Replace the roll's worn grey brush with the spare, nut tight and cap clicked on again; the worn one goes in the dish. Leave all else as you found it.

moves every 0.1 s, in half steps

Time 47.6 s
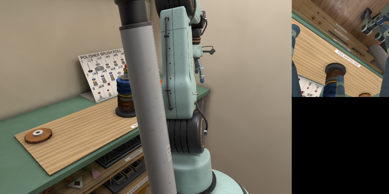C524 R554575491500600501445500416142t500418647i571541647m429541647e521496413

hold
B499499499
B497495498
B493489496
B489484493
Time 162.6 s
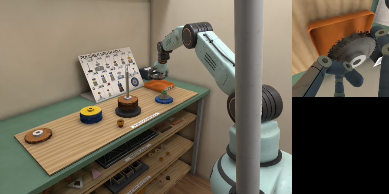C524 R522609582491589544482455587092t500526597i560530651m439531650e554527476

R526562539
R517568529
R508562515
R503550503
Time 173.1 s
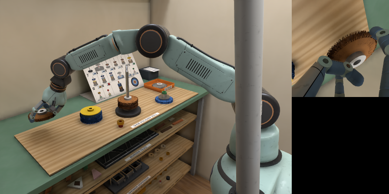C524 R398606446455589511414454522091t500527598i559530650m441531650e507525422

R563426538500512498500
R563428538500512498500
R565428538500514500500
R565426538502514500500
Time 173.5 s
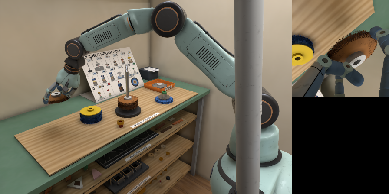C524 R414588456457589516417454531091t500527598i559530650m441531650e519510424

R565426538501514498500
R565428540500514498500
R568432541500512498500
R570436543500514498500
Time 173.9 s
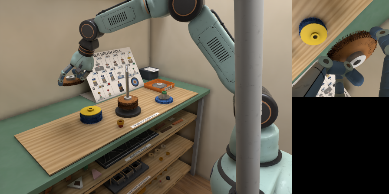C524 R428572465459589520420454539091t500527598i559530650m441531650e532498424

R572444544500514498500
R577452547500514500500
R584462550500514500500
R586470551500514498500
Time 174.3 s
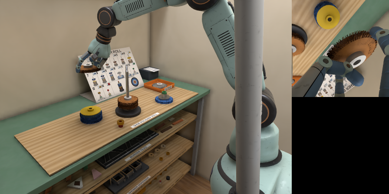C524 R446563476461589524425454548091t500527598i559530650m441531650e545491423

R586480551500514498500
R587490553501514498500
R589496553501514498500
R589500553500514498500
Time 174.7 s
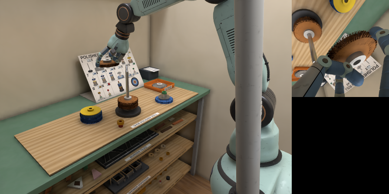C524 R465561487464589528430455555091t500527598i559530650m441531650e555486422

R589502553500514500500
R582504550500514500500
R565504540500510498500
R543502527501506498500
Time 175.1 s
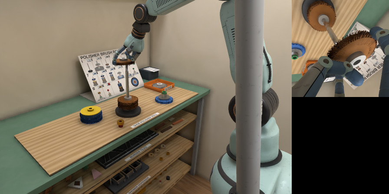C524 R479562497466589530435455561090t500527598i559530650m441531650e562483421

R522500513
hold
hold
R500500500500502500500
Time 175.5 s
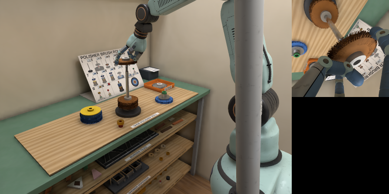C524 R482562498467589531435455561091t500527598i559530650m441531650e563483421

hold
R500500498500500500500
hold
hold
